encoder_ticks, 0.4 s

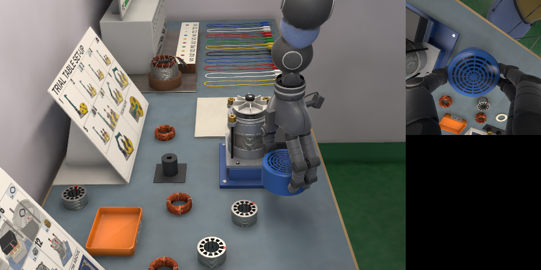R joints 122 23 -119 131 -60 13 58, 544 -47 121, -1 -1 -100, -72 69 0, 92, tips 0 -59 177, 15 56 178, -15 56 178. Torso joints 664. Base. Camera 383 782 727, 33 -78 -53, -93 -37 -3
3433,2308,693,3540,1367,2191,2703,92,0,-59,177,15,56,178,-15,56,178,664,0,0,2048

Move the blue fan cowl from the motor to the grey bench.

3369,2280,664,3539,1389,2109,2675,77,0,-32,174,15,35,176,-15,34,176,663,0,0,2048
